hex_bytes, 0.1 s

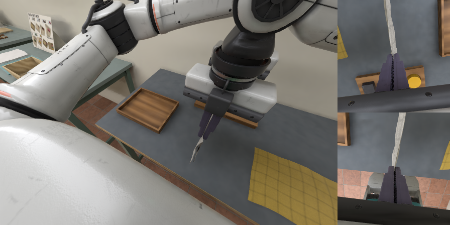R 95 266 154, 0 100 0, 85 0 -52, 2. L 169 265 271, 0 100 0, -85 0 53, 2. Base. Camera 453, 0 76 65, 100 0 0

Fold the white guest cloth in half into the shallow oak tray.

800800800800800800FFF800800800800800800FFF800800800
